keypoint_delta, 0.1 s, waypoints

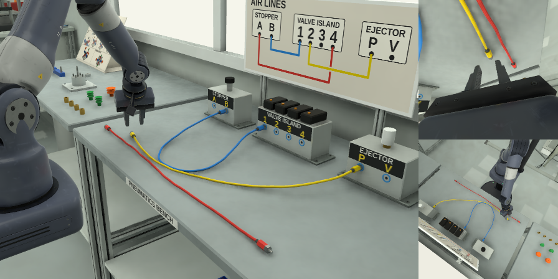R -238 446 1217, -16 87 47, -95 0 -32, 34. Base. Camera 505, 0 39 92, 100 1 0

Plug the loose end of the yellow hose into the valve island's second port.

R494507507492500502494500496 B500499500
